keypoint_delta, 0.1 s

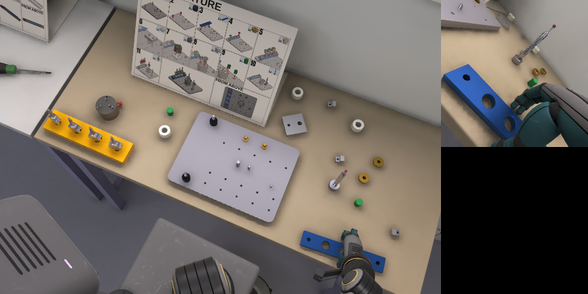R 312 1114 171, 0 100 0, 33 0 94, 55, tips 13 6 105, 18 73 105, 3 73 105. Base. Camera 1126, 1 93 38, 100 -1 0

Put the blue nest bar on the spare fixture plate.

R500500500508500522492500478t502515500i500488500m500488500 B500500500
